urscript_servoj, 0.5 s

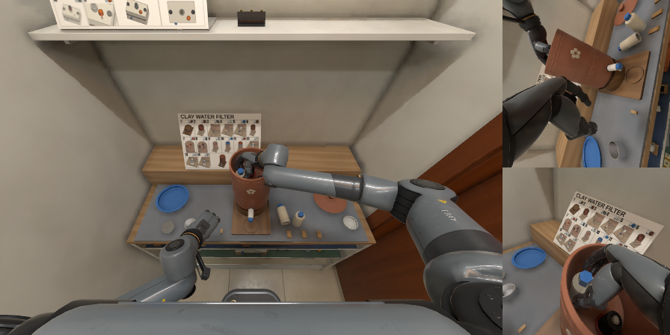R joints 51 43 -73 103 37 -40 71, 567 41 318, -12 37 -92, 94 34 1, 53, tips 17 12 124, 27 81 125, 6 81 125, -13 40 67. L joints -17 54 -52 130 -34 -52 40, 365 165 253, 34 30 -89, -81 58 -11, 20, tips 17 -21 124, 26 -72 125, 6 -44 74, -13 -40 66. Torso joints 925. Base. Head 0 50. Camera 127 0 876, 64 0 -77, 0 -100 0
servoj([0.8856, 0.7541, -1.2826, 1.7892, 0.6447, -0.6979, 1.2320]) # right
rq_move(116) # right
set_thumb([0.017, 0.012, 0.124]) # right
set_index([0.027, 0.081, 0.125]) # right
set_middle([0.006, 0.081, 0.125]) # right
set_ring([-0.013, 0.040, 0.067]) # right
servoj([-0.2967, 0.9471, -0.9058, 2.2769, -0.5956, -0.9028, 0.7001]) # left
rq_move(202) # left
set_thumb([0.017, -0.021, 0.124]) # left
set_index([0.026, -0.072, 0.125]) # left
set_middle([0.006, -0.044, 0.074]) # left
set_ring([-0.013, -0.040, 0.066]) # left
set_torso([0.925])
set_base([0.000, 0.000, 0.0000])
set_head([0.0000, 0.8725])

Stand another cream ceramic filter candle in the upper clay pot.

servoj([0.9555, 0.8237, -1.2612, 1.8811, 0.7319, -0.7506, 1.2366]) # right
rq_move(111) # right
set_thumb([0.017, 0.011, 0.124]) # right
set_index([0.026, 0.082, 0.125]) # right
set_ring([-0.013, 0.040, 0.066]) # right
servoj([-0.2968, 0.9481, -0.9058, 2.2807, -0.5943, -0.9056, 0.6984]) # left
rq_move(201) # left
set_ring([-0.013, -0.041, 0.066]) # left
set_torso([0.924])
set_base([0.000, 0.000, 0.0004])
set_head([0.0027, 0.8724])
